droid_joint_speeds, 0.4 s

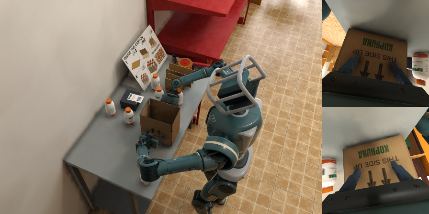R joints 52 53 -71 96 119 -51 108, 445 -114 961, -1 82 -58, -100 -1 0, 88. L joints 96 39 -133 98 -2 26 72, 444 58 960, 1 -82 -58, 100 1 0, 88. Torso joints 483. Base. Camera 15 924 2432, 26 -57 -78, -92 -39 -1

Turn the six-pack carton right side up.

[-0.03, -0.03, 0.00, -0.04, 0.00, 0.01, -0.04, 0.20, -0.06, -0.01, 0.02, -0.04, 0.00, 0.00, -0.03, 0.20, 0.000, 0.000, 0.000, 0.000]
